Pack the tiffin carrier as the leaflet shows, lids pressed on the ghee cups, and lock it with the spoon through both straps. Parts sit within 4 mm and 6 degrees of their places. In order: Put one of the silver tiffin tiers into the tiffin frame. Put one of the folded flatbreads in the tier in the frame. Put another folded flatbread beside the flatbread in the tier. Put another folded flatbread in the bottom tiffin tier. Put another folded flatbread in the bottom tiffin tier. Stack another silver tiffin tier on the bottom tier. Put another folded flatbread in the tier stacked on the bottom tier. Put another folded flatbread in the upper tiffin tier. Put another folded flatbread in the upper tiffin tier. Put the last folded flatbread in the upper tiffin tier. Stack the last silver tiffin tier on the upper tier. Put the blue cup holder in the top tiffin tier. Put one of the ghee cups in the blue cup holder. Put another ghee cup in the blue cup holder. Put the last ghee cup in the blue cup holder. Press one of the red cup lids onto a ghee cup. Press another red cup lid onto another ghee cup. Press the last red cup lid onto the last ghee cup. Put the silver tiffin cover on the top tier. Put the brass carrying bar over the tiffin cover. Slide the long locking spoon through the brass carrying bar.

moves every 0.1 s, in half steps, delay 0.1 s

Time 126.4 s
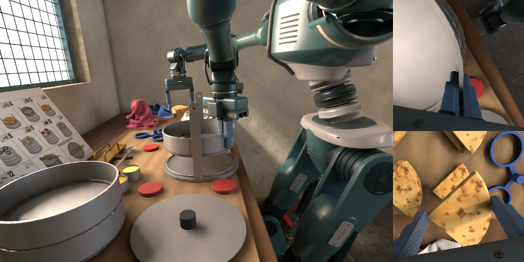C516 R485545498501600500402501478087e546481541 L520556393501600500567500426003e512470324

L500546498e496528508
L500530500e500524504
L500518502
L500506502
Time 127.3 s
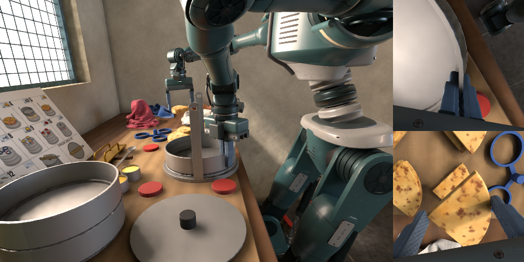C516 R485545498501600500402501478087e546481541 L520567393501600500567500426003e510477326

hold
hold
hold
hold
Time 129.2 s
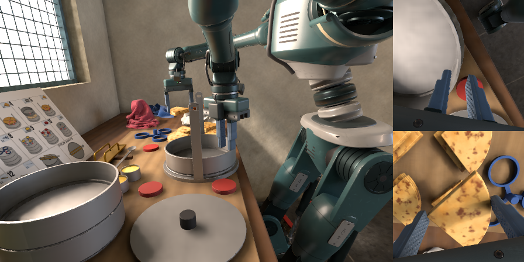C516 R484546486500600500405500469087e539481537 L520551392500600500567500426022e513468322

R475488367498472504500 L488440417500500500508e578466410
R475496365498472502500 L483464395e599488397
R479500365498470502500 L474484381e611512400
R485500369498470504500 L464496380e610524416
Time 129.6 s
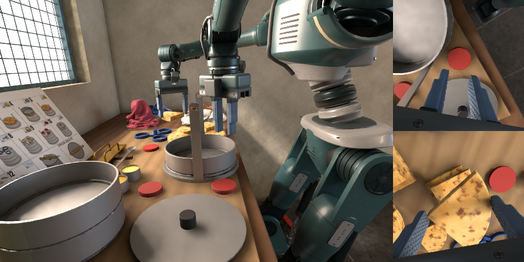C516 R479545458498600499413498450087e523482520 L517539375500600501567501426030e528462304

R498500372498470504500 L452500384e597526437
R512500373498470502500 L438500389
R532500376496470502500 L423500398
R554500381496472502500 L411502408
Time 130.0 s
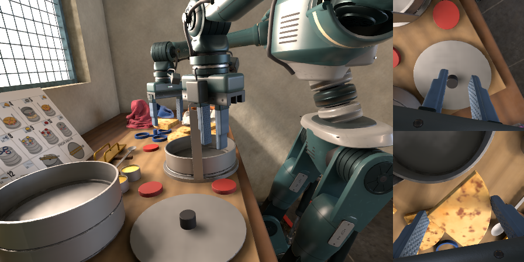C516 R479545431497600498427496432087e512482500 L508538351500600501567501426030e549467289

R569504394498474502500 L402502419
R578516412498478502500 L394502427
R567526439498484502500 L387502438e445484529
R542530468498490500500 L379502452498502502500e428480542
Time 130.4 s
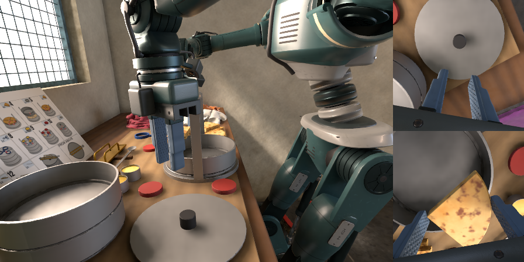C516 R492546408496600496441494419087e509484484 L488538333501600501567500426030e548468290

R517526487 L378500468
R506518496 L387506480
R502510498 L409512487
L440518495
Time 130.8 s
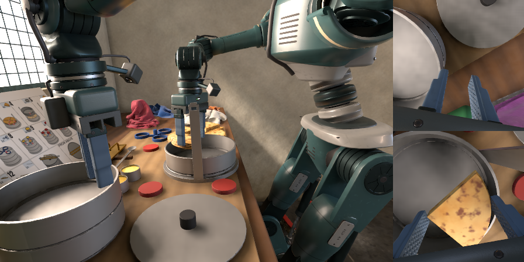C516 R498552403496600495445493417087e509488480 L464538325501600501566500425030e533466300

L466518500
L484514503
L494508502
hold
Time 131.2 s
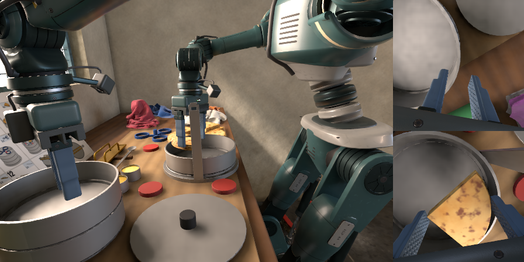C516 R498552403496600495445493417087e509488480 L455541325500600501566500425030e526468305

hold
hold
R500510498
R498522498
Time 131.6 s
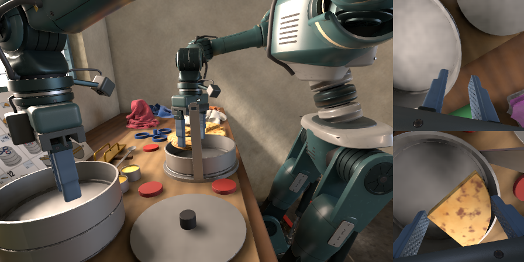C516 R498552403496600495445493417087e509488480 L455542325500600500566500425030e526468305

R496536496
R494542498
R496542498
R496532498
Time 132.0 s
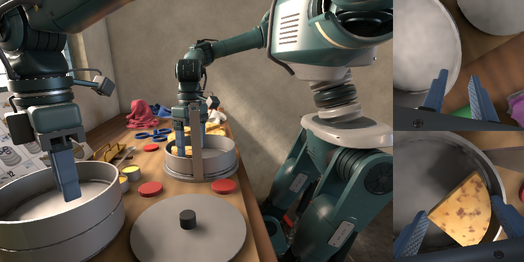C516 R497560403496600495445494417087e510491479 L455542325500600500566500425030e526468305

R498520500
R500510500
hold
R500500500500500500514
